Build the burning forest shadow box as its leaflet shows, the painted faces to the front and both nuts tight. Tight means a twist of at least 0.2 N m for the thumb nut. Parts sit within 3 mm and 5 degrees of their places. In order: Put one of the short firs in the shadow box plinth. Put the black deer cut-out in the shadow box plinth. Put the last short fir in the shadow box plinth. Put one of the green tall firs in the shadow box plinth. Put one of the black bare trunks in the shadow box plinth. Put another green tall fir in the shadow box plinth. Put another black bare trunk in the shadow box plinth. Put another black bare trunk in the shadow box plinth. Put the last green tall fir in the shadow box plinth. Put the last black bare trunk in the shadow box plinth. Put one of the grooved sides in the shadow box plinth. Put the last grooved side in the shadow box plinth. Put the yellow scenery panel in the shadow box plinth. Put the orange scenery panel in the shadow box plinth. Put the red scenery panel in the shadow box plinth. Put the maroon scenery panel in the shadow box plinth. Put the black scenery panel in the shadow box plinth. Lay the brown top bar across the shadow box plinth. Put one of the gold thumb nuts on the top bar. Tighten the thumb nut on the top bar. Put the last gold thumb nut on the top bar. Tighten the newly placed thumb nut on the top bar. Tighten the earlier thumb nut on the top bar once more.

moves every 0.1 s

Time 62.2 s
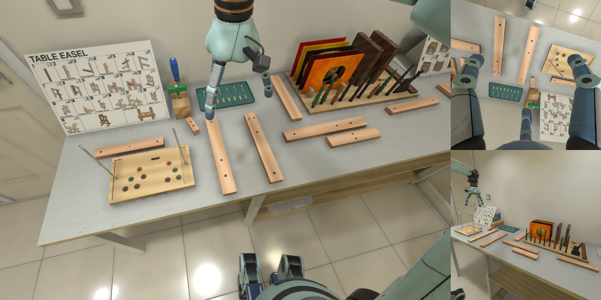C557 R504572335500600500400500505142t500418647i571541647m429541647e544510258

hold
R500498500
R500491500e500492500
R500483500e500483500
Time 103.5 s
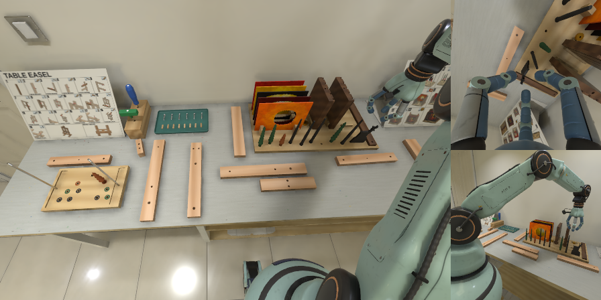C557 R638625369500600500496500600036t500474647i522513647m478513647e591543298

B501472500
B501476500
B501480500
B501485500
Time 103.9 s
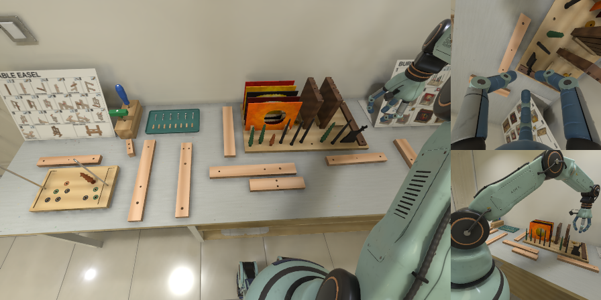C557 R638625369500600500496500600036t500474647i522513647m478513647e590543298

B500491500
hold
hold
hold
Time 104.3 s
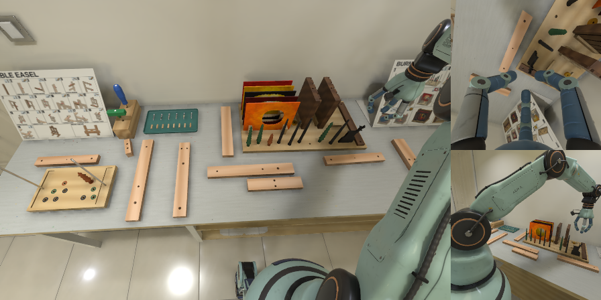C557 R638625369500600500496500600036t500474647i522513647m478513647e591543298

hold
hold
hold
hold
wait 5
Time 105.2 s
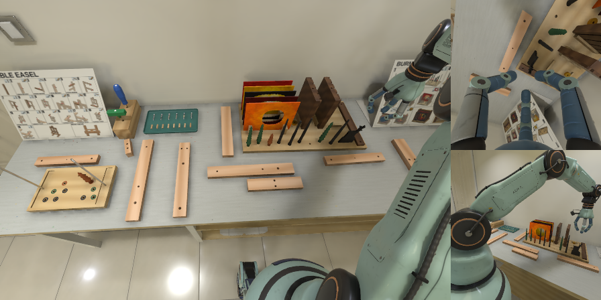C557 R638625369500600500496500600036t500474647i522513647m478513647e591543298

R500503501
R500506503t500499500i501501500m499501500
R499510506
R499514508t500498500i502501500m498501500
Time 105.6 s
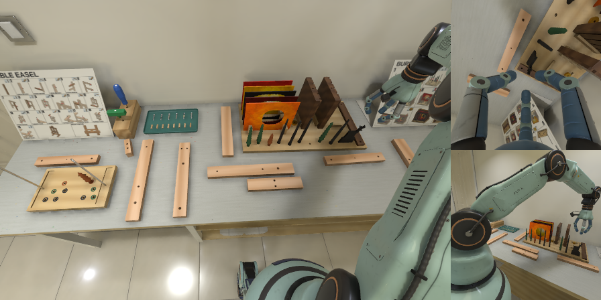C557 R638628371500600500496500600038t500473647i523513647m477514647e591544299

R499520510500501500500
R499525511t500498500i502501500m498501500
R500528511
R501528511t500498500i502501500
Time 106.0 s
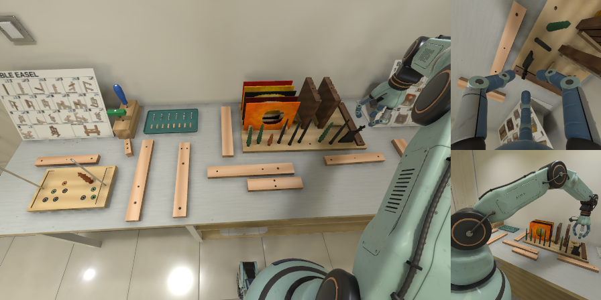C557 R637639376500600500497500600042t500471647i525514647m475515647e593552304

R501527509500501500500t500499500
R500527507
R500528505
R499529502
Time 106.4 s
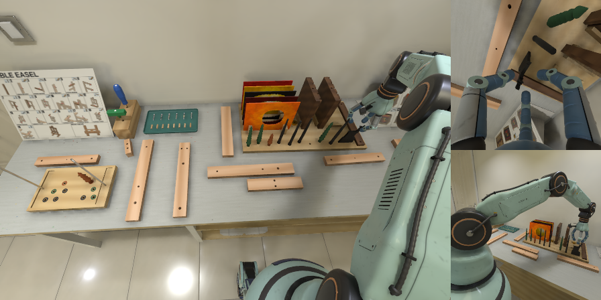C557 R638652378500600500498500600044t500470647i526515647m475515647e595560308

R499529501
R499527501
R499523501
R499517501
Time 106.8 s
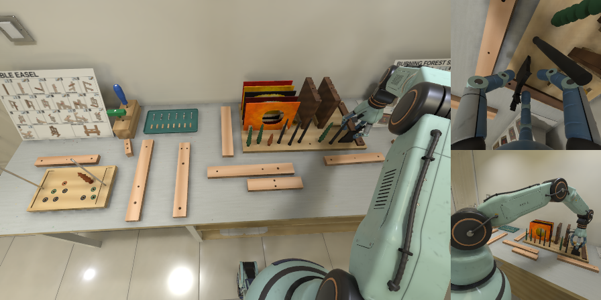C557 R637662379500600500498500600044t500470647i526515647m475515647e595566310

R500513500
R500508500
R500504500
R500502500
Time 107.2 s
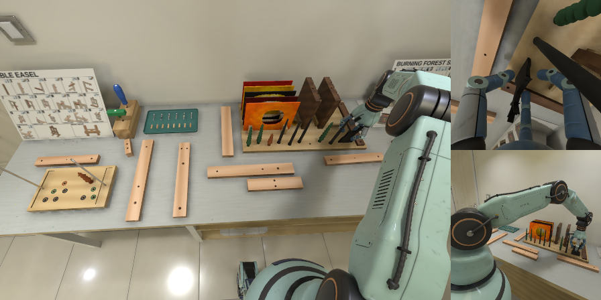C557 R637666379500600500498500600044t500470647i526515647m475515647e596568310

hold
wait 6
R501500499t500505500i495497500m506497500
R502500498
Rt500505500i494497500m506497500
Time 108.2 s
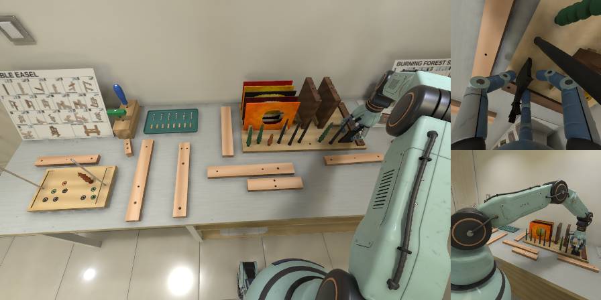C557 R638666378500600500498500600036t500474647i523513647m478513647e596568310

Rt500505500i494497499m506496499
Rt500505500i494497499m506496499
Rt500505500i495497500m505497500
Rt500505500i496497500m505497500
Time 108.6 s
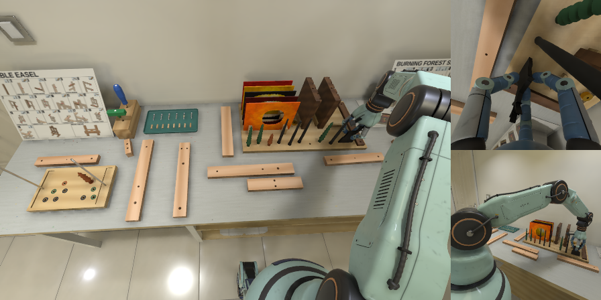C557 R638666378500600500498500600023t500479647i517510647m485509647e596568310

Rt500505500i496497500m505497500
Rt500505500i495497500m505497500
Rt500505500i495498500m505497500
Rt500505500i495498500m505497500
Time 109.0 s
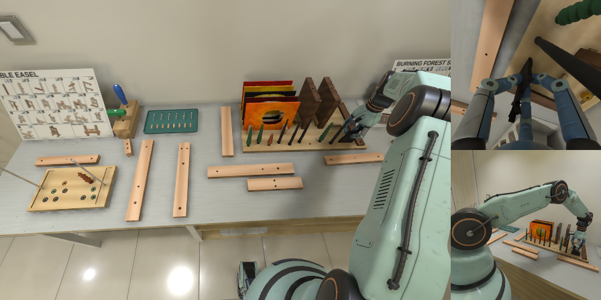C557 R638666378500600500498500600012t500485647i513507647m489506647e596568310

Rt500501500i495497500m506497500
Rt500500499i495497499m501499499
Ri495496499
Rt500506497i495497497m506495496
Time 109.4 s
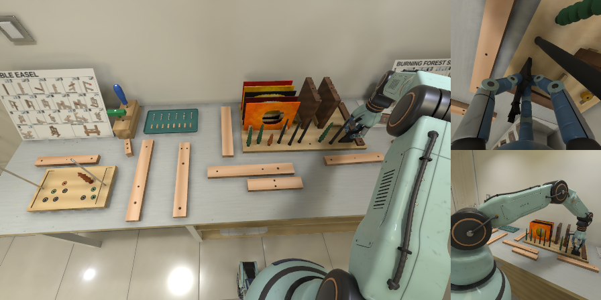C557 R638666378500600500498500600006t500485647i507505647m492505647e596568310

Rt500514494i488492491m516490490
Rt500517492i484490488m520488487
R500499500t500515493
R501497500
